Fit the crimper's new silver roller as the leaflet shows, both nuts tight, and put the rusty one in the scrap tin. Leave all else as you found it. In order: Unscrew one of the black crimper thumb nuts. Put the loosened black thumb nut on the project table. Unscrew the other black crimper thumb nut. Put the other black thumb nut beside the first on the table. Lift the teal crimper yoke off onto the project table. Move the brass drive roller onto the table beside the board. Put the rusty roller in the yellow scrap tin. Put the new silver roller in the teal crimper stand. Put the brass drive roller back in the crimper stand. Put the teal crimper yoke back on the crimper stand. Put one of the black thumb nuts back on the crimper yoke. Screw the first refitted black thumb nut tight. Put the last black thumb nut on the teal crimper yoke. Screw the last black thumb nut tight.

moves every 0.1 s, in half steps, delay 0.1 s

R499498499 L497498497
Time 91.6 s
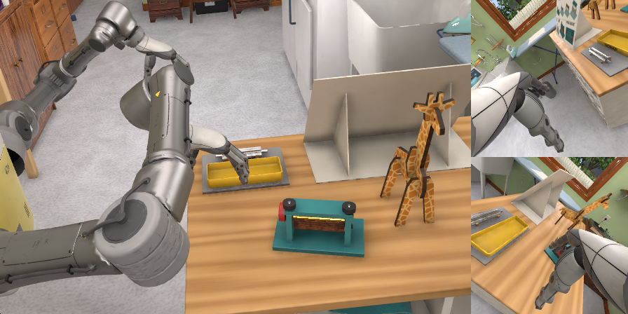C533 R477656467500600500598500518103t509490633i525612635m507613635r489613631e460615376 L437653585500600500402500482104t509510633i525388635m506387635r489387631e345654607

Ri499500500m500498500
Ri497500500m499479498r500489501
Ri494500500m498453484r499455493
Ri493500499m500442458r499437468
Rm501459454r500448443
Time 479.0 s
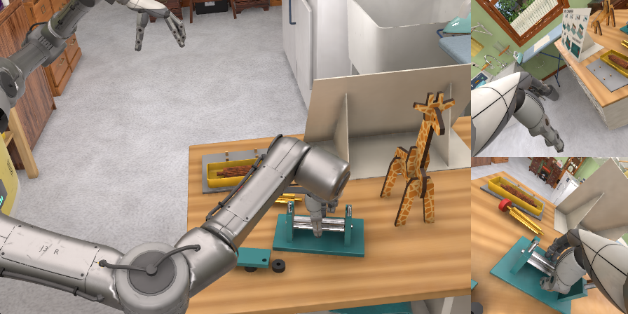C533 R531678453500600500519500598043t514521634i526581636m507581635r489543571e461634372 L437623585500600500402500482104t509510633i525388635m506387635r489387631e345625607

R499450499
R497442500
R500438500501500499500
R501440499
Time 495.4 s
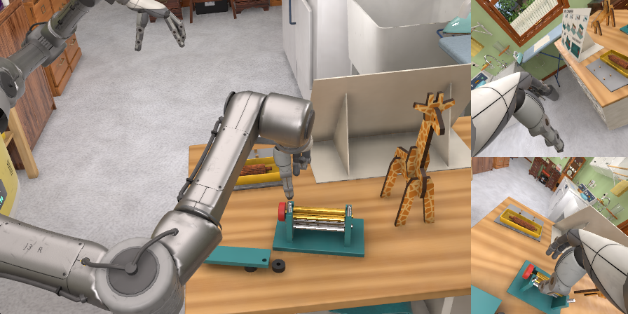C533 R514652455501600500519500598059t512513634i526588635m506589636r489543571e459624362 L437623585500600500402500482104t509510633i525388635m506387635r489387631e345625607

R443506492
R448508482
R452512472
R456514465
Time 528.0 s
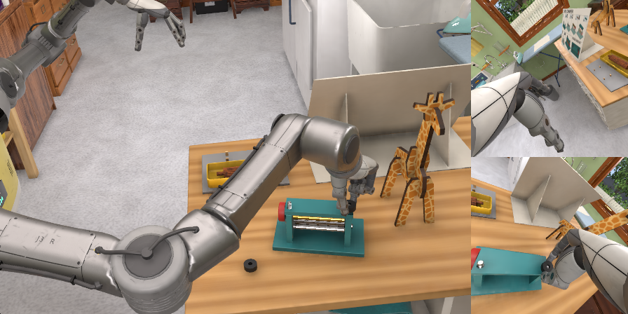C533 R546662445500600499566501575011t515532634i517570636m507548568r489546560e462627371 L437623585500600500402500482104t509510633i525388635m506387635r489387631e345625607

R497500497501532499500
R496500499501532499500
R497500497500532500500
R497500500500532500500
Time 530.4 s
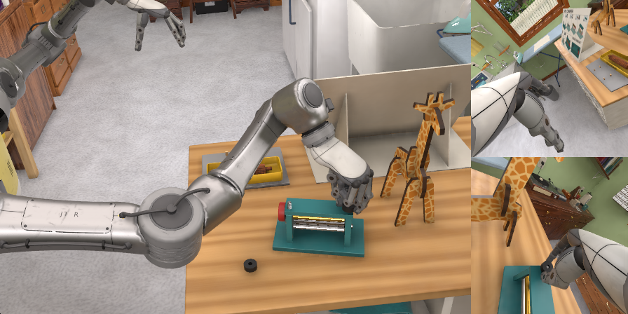C533 R545662444500600501566501425011t515531634i517569635m507548568r489546560e465630403 L437623585500600500402500482104t509510633i525388635m506387635r489387631e345625607

R496500499497542500500
R496498499499520499500
hold
hold
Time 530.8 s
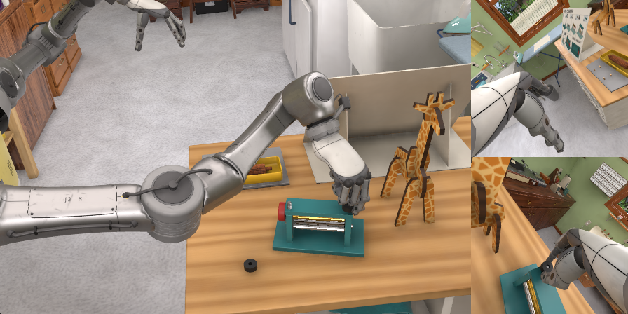C533 R545662445500600500551500414011t515531634i517569635m507548568r489546560e464628411 L437623585500600500402500482104t509510633i525388635m506387635r489387631e345625607

R497498497t501509498i501490497
Rt500504499i500495499
Rt500499500i500501500
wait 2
Rt500499500i500501500
Rt500498500i500502500
Rt499497500i500503500
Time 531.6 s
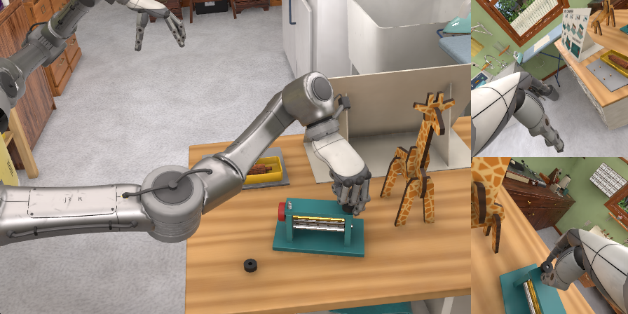C533 R545662445500600500551499414015t515529634i517572636m507548568r489546560e464628411 L437623585500600500402500482104t509510633i525388635m506387635r489387631e345625607

Ri500503500m500500501r500499501
Rm500499506r500498505
Rr500499506
Rm500500506r500499506
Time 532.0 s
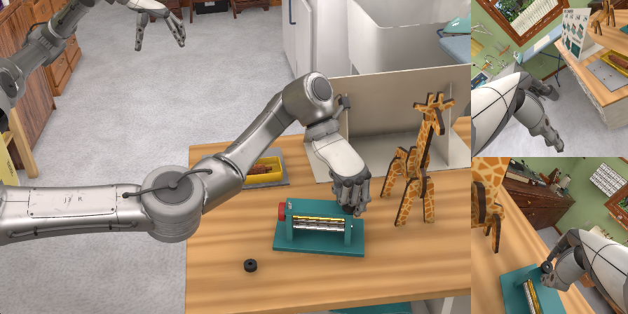C533 R545662445500600500551499414018t515527634i517575636m507547572r489545564e464628411 L437623585500600500402500482104t509510633i525388635m506387635r489387631e345625607

Rm499500506r500499506
Rm499500506
Rm500500502r500499503
Ri499500500m500500502
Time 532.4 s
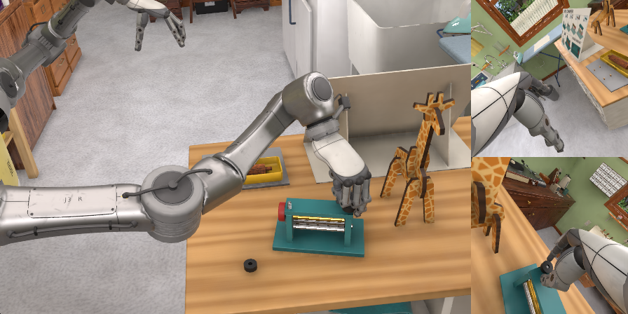C533 R545662445500600500551499414018t515526634i516576636m507547579r489543571e464628411 L437623585500600500402500482104t509510633i525388635m506387635r489387631e345625607

Rr500500501
hold
R496498496m500500501
hold
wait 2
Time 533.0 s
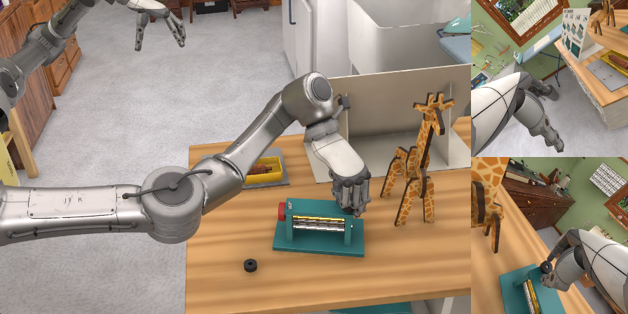C533 R545662444500600500551499414018t515526634i516576636m507547580r489543571e464628411 L437623585500600500402500482104t509510633i525388635m506387635r489387631e345625607

R497498497500492500500
R499498499500472500500
R497500497500452500500
R499500496501442501500
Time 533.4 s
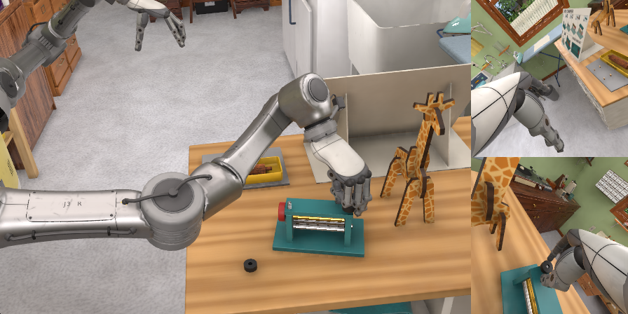C533 R545662445500600499566499425018t515526634i516576636m507547580r489543571e464631404 L437623586500600500402500482104t509510633i525388635m506387635r489387631e345625607

R499498496501438501500
R499496499503436500500
R497498497503436500500
R499498496503436500500
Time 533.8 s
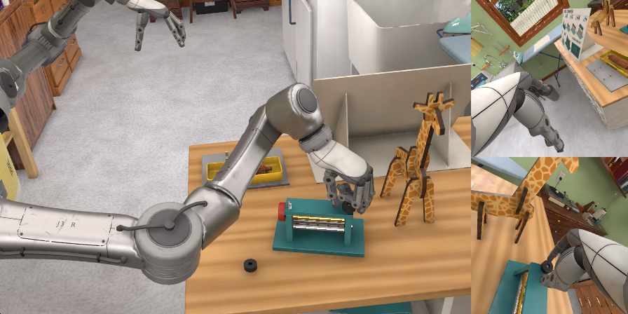C533 R545662445500600499592500462018t515526634i516576636m507547580r489543571e464633389 L437623585500600500402500482104t509510633i525388635m506387635r489387631e345625607

R499498496501436501500
R500498497501436501500
R500498497503436500500
R500496497503436500500
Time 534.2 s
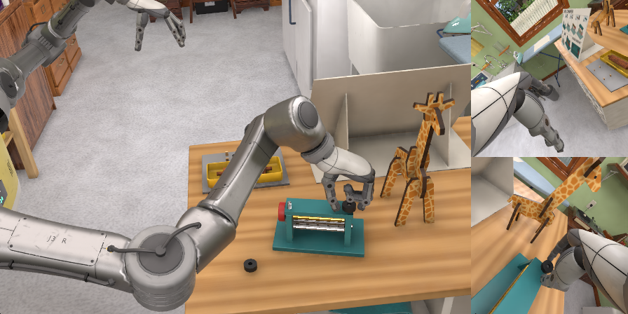C533 R545662445499600499600501507018t515526634i516576636m507547580r489543571e462634378 L437623585500600500402500482104t509510633i525388635m506387635r489387631e345625607

R497498497503436500500
R499498496503436500500
R500496497503438500500
R500496497503438500500
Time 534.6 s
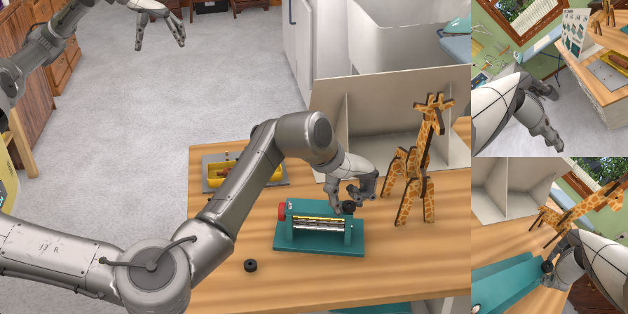C533 R545662445499600499586501551018t515526634i516576636m507547580r489543571e461633372 L437623585500600500402500482104t509510633i525388635m506387635r489387631e345625607

R500496497501436499500
R500496497500436500500
R499496499501442501500
R499496499503462500500
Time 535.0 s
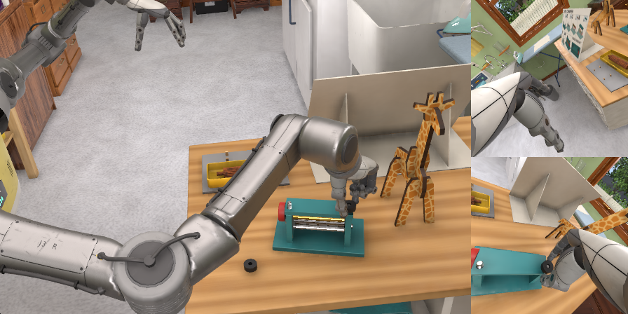C533 R546662445500600499555501584018t515526634i516576636m507547580r489543571e463629374 L437623585500600500402500482104t509510633i525388635m506387635r489387631e345625607

R497498497
hold
hold
hold
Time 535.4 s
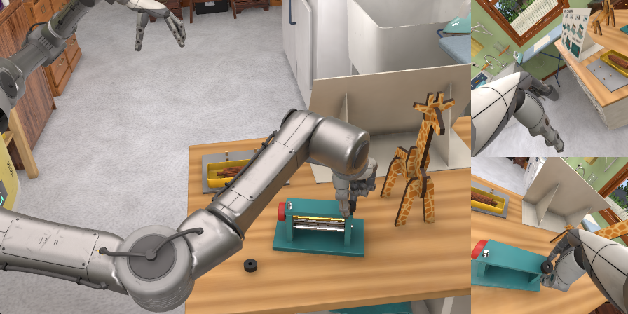C533 R546662445500600500549500587018t515526634i516576636m507547580r489543571e463628375 L437623585500600500402500482104t509510633i525388635m506387635r489387631e345625607

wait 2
Rt500502501i500495500
Rt500504501i500494500
Rt501505500i500493500
Rt501506500i501493500
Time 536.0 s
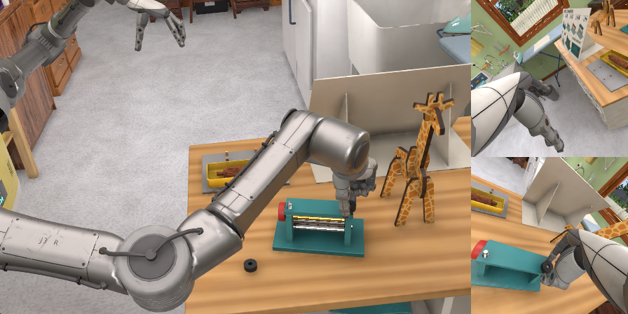C533 R546662445500600500549500587013t515530635i516571636m507547580r489543571e463628375 L437623585500600500402500482104t509510633i525388635m506387635r489387631e345625607

Rt501506499i500498499
Rt501504499i501494498
Rt500508498i501490497m500500498r500500498
Rt501512496i502485496m500500496r500500497
Rt501511497r500500497
Rt501511497m500500497r500500497
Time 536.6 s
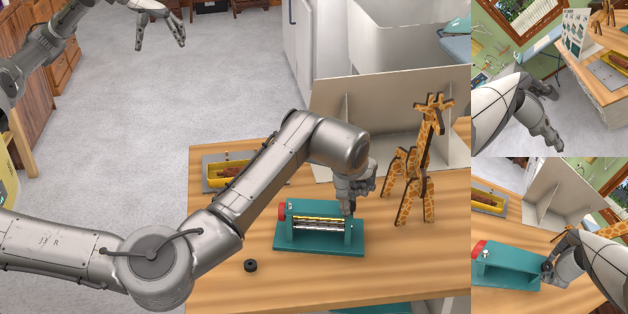C533 R546662445500600500549500587010t515531634i516570636m507547577r489544569e463628375 L437623585500600500402500482104t509510633i525388635m506387635r489387631e345625607

Rt501511497m500500497r500500497
Rt501511497m500500497r500500497
hold
Rt501511497m500500497r500501497
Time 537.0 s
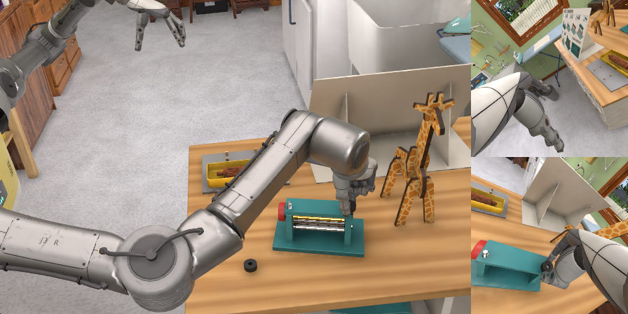C533 R546662445500600500549500587010t515531634i516570636m507547574r489544565e463628375 L437623585500600500402500482104t509510633i525388635m506387635r489387631e345625607

hold
Rt501511497m500500497r500501497
Rt501511497m500500497
hold
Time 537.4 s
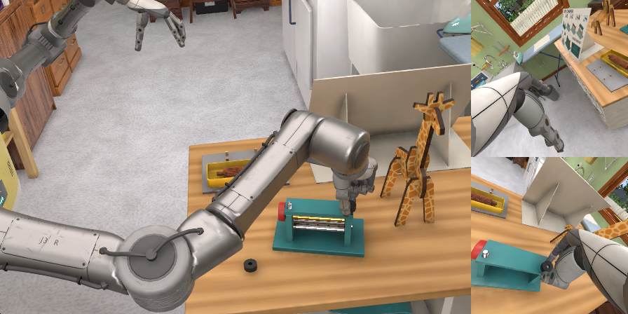C533 R546662445500600500549500587011t515531634i516570636m507548570r489545562e463628375 L437623585500600500402500482104t509510633i525388635m506387635r489387631e345625607

Rt501511497m500501498r500501499
hold
hold
R497498497500516500500
R497498497500546500500
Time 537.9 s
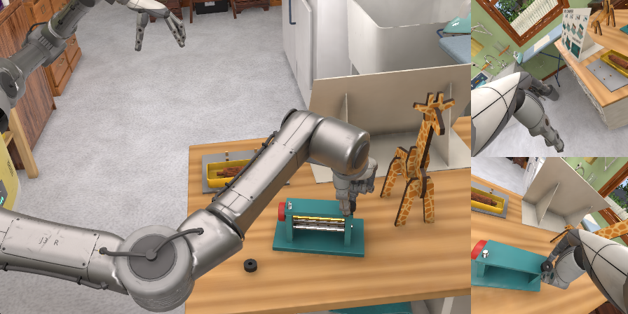C533 R546662445500600500553500585011t515531634i516570636m507549568r489546561e463629374 L437623585500600500402500482104t509510633i525388635m506387635r489387631e345625607

R496498496500568500500
R497498497500576500500
R497498497500576500500
R497498500499576499500
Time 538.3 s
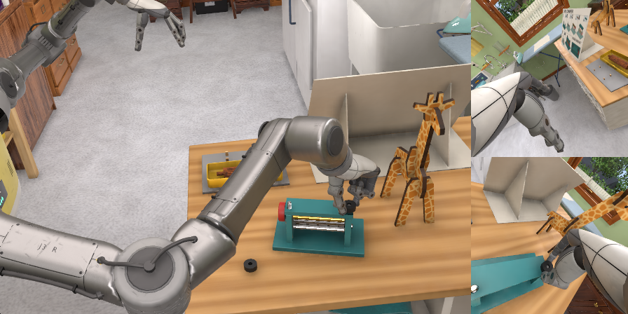C533 R546662445499600500588501547011t515532634i516570636m507549568r489546561e461632372 L437623585500600500402500482104t509510633i525388635m506387635r489387631e345625607

R499498499499576499500
R497498500499576499500
R499498499499578499500
R499498499499578499500
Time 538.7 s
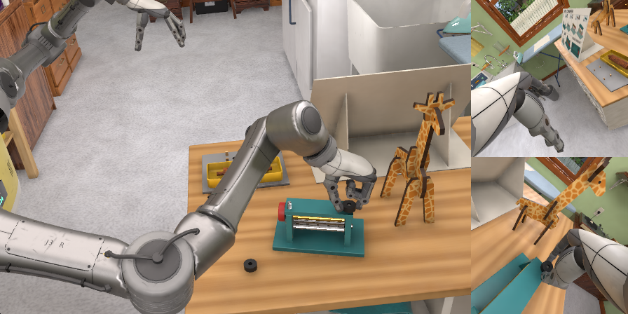C533 R546662444500600501600500493011t515531634i516569636m507548568r489546561e463635381 L437623585500600500402500482104t509510633i525388635m506387635r489387631e345625607

R499498499499576499500
R497498500499576499500
R496498499497574500500
R496498499499566501500t501513497i501489497r500501499
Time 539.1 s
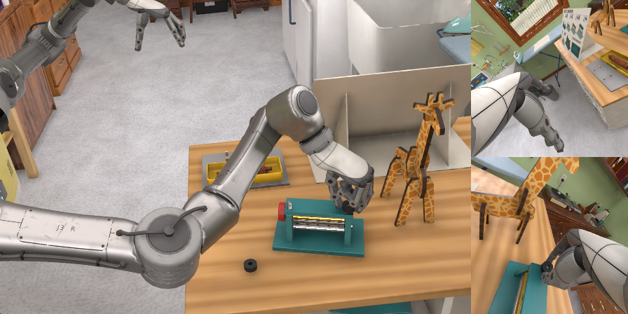C533 R546662444500600501582500442012t515530634i516568635m507548568r489546561e464634396 L437623585500600500402500482104t509510633i525388635m506387635r489387631e345625607

R497498500499560501500
R497496500497560500500
R496498499497544500500
R496498499499520499500
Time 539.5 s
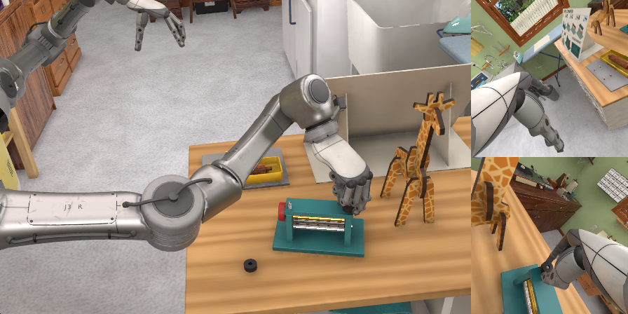C533 R545662445500600500553500415011t515531634i516569636m507548568r489547560e463630412 L437623585500600500402500482104t509510633i525388635m506387635r489387631e345625607

hold
hold
R497498497t501511497i502488497
Rt501505499i501494499
Rt500499500i500500499
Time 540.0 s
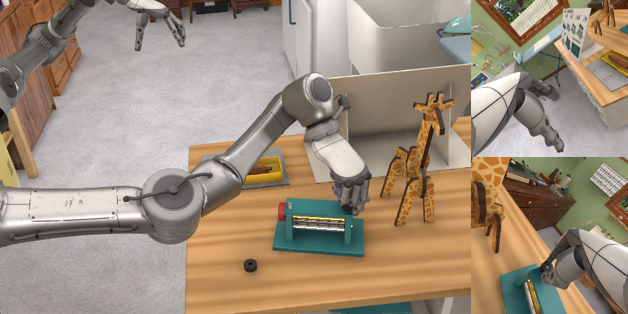C533 R545662445501600500551500414012t515530634i516570636m507548568r489547560e463630412 L437623585500600500402500482104t509510633i525388635m506387635r489387631e345625607

Ri500501500
hold
Rt500499500i500501500
Ri500501500
Rt499495500i499505500m500500501r500499501
Rt500496500i500504500m500498504r500498505
Rt500498500m500497505r500497507
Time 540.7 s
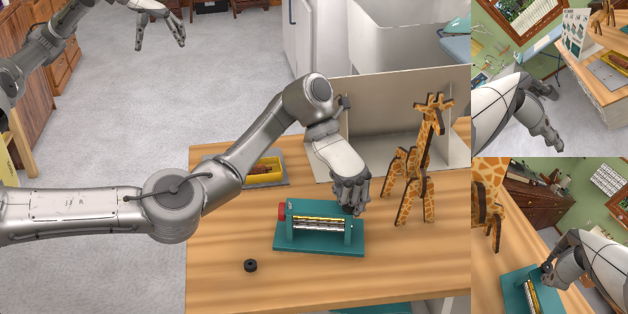C533 R545662444501600500551500414019t514525634i516575636m507548570r489545562e463630412 L437623585500600500402500482104t509510633i525388635m506387635r489387631e345625607

Rt500501500m500498508r500498507
Rm500500507r500499506
Rm500502505r500500504
Rm500501503
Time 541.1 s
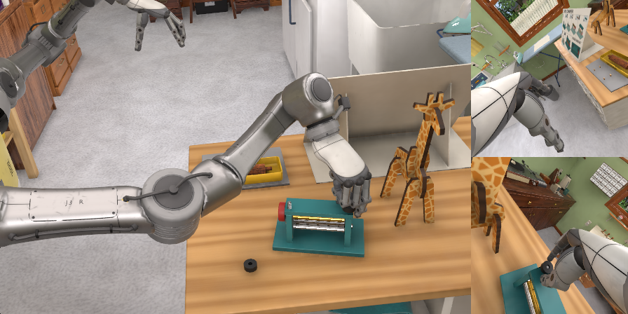C533 R545662444501600500551500414018t515526634i516576636m507546578r489543570e463630412 L437623585500600500402500482104t509510633i525388635m506387635r489387631e345625607

Rr500500501
hold
hold
R497498497500486500500
R497498497500462500500
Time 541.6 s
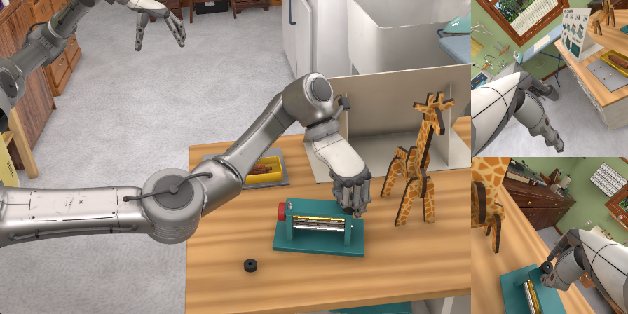C533 R545662445500600500554500416018t515526634i516576636m507547579r489543571e463631411 L437623586500600500402500482104t509510633i525388635m506387635r489387631e345625607

R499498496500448500500
R499500496501442501500
R497498497503440500500
R497498497503438500500
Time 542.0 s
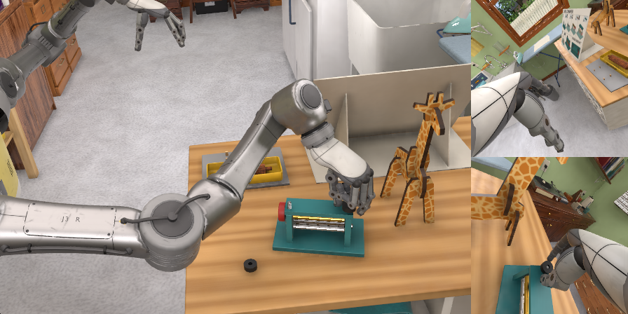C533 R545662444500600500583500444018t515526634i516576636m507547579r489543571e464635397 L437623585500600500402500482104t509510633i525388635m506387635r489387631e345625607

R497498497501436501500
R497498497501436501500
R497498497503436500500
R499500496503446500500
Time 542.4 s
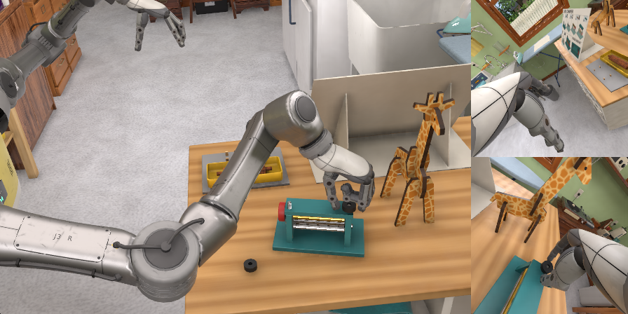C533 R545662445500600500599500488018t515526634i516576636m507547579r489543571e462637384 L437623585500600500402500482104t509510633i525388635m506387635r489387631e345625607

R500498497503470500500
R500498497
hold
R499498499500500500500
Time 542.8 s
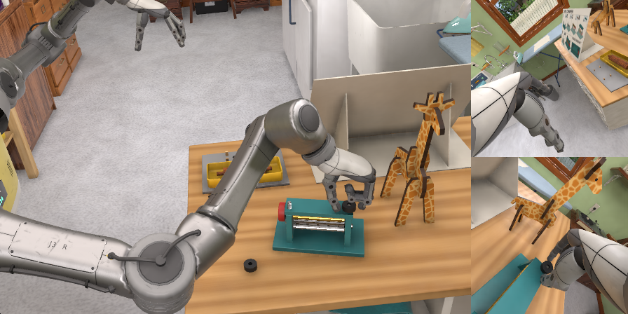C533 R546662445500600500600500501018t515526634i516576636m507547579r489543571e462638381 L437623585500600500402500482104t509510633i525388635m506387635r489387631e345625607

hold
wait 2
Rt501503500i500496500
Rt501505500i500494500
Rt501505500i500494500
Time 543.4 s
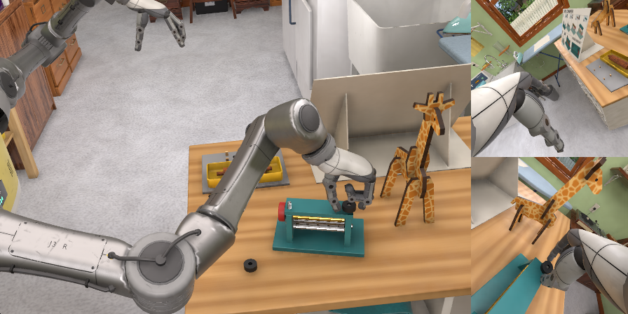C533 R546662445500600500600500501016t515528634i516574636m507547579r489543571e462638381 L437623585500600500402500482104t509510633i525388635m506387635r489387631e345625607

Rt501504500i500494500
Rt500501499i500497499
Rt501505499i501493498
R497500497t501509498i502489497m500500497r500500497
Rt501512497i502488496
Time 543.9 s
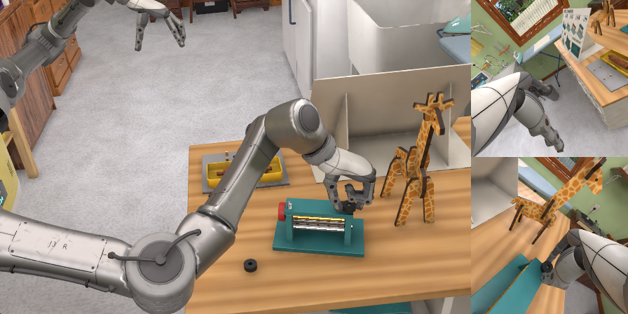C533 R546662445500600500600500501011t515530634i517570636m507547580r489543571e462638381 L437623585500600500402500482104t509510633i525388635m506387635r489387631e345625607

R497498497t501511497m500500496r500500497
Rt501511497m500500497r500500497
Rt501511497i501488497m500500497r500500497
Rt501511497m500500497r500500497
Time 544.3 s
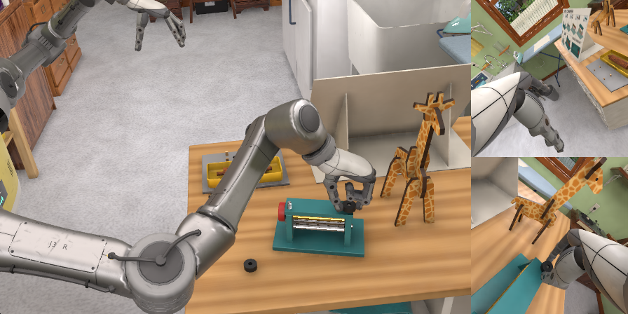C533 R546662444500600500600500501010t515531634i517569635m507547574r489543566e462638381 L437623585500600500402500482104t509510633i525388635m506387635r489387631e345625607

Rt501511497m500500497r500501497
Rt501510498m500500497r500501497
Rt501510498m500500497r500501497
Rt501511498m500500497r500501498
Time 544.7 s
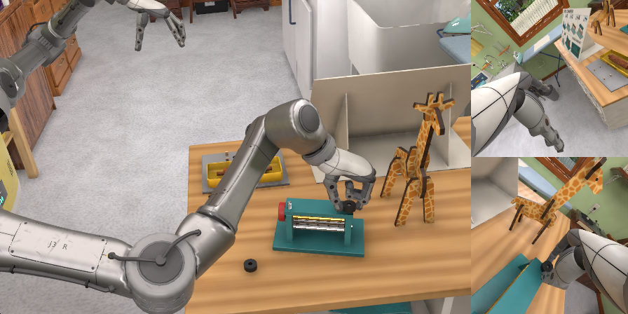C533 R546662445500600500600500501011t515531634i516569635m507547571r489545562e462638381 L437623585500600500402500482104t509510633i525388635m506387635r489387631e345625607

Rt501511497m500501498
R497498497500510500500t501511497r500502499
R497498497500534500500t501511497m499502499
R499498499500554500500t501510497
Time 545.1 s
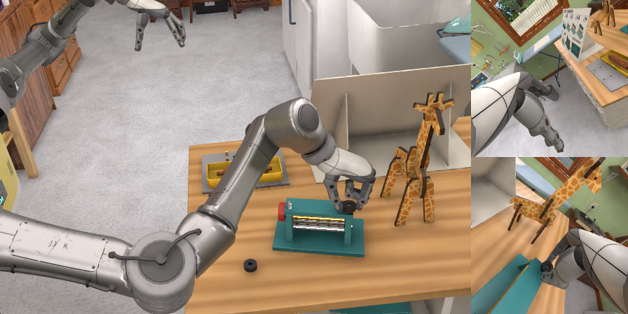C533 R546662444500600500600500491011t515531634i516570636m507548568r489547560e462638383 L437623585500600500402500482104t509510633i525388635m506387635r489387631e345625607

R499498499500562500500
R499498499499564499500t501511497
R497498497499564499500t501511498
R497498497499562499500t501511497
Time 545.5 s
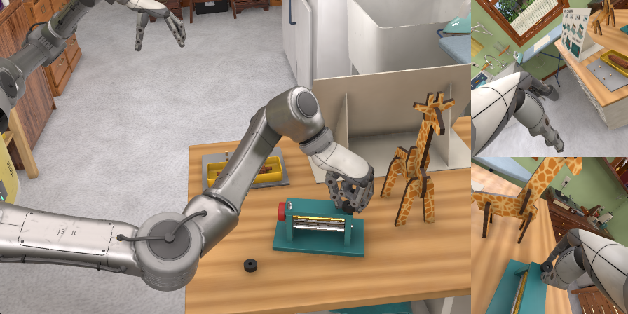C533 R546662444500600501585500448012t515531634i516569635m507549568r489547560e463637396 L437623585500600500402500482104t509510633i525388635m506387635r489387631e345625607

R499498499500560500500t501511497
R499498499500560500500t501512497i502489497
R497498497499556499500
R496498499497534500500
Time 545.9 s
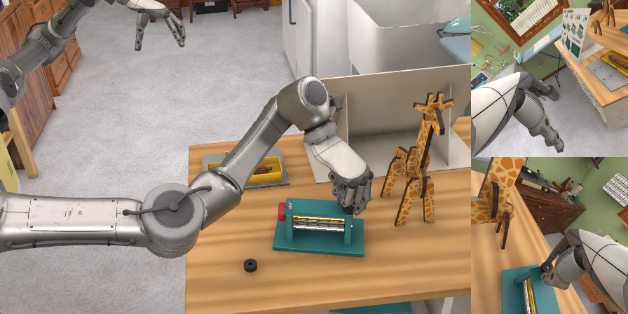C533 R545662444501600501556501417012t515530634i517569635m507549568r489547560e463633411 L437623585500600500402500482104t509510633i525388635m506387635r489387631e345625607

hold
R497498497500502500500
hold
Rt501508498i501491498
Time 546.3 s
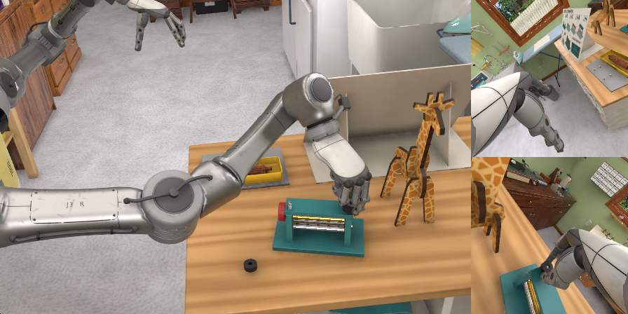C533 R545662444500600500551500414012t515531634i517569636m507549568r489547560e463632414 L437623585500600500402500482104t509510633i525388635m506387635r489387631e345625607

Rt500503499i500497499
Rt500499500i500501500
hold
Rt500499500
Rt500499500i500501500
Rt499497500i500503500
Rt499497500i500504500
Rm500499502r500499502
Rt500499500m500498507r500498505
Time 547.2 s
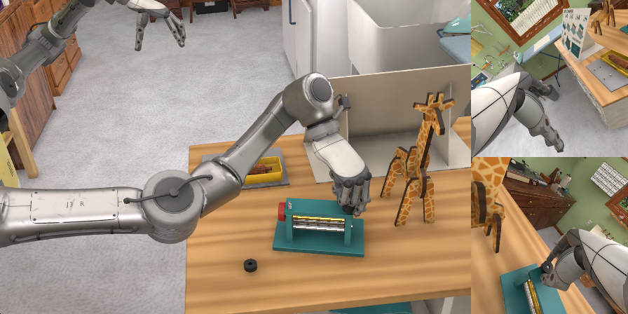C533 R545662445500600500551500414019t515527634i517574636m507549568r489547560e463632414 L437623585500600500402500482104t509510633i525388635m506387635r489387631e345625607

Rm500498508r500499506
Rm500499508r500499506
Rm500499504r500499505
Rm500500502r500498504
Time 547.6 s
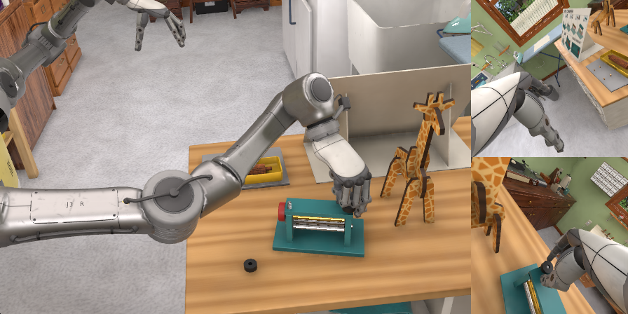C533 R545662445500600500551500414018t515526634i517576636m507546577r489545568e463632414 L437623585500600500402500482104t509510633i525388635m506387635r489387631e345625607

Rm500501502
Rm500501502
R497498497500496500500r500500501
R497498497500476500500m500500501
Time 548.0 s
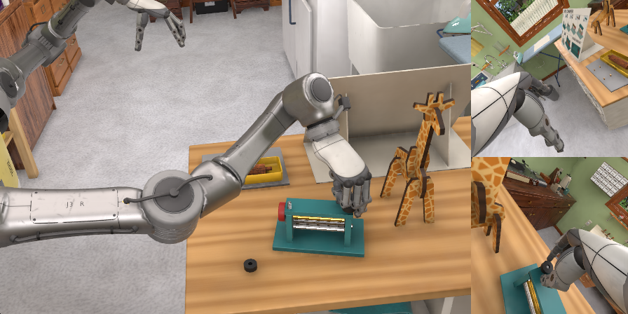C533 R545662445500600500552500415019t515526634i517576636m507547579r489543571e463632413 L437623585500600500402500482104t509510633i525388635m506387635r489387631e345625607

R497498497500454500500
R497500494500444500500
R499500496501442501500
R497498497501438501500
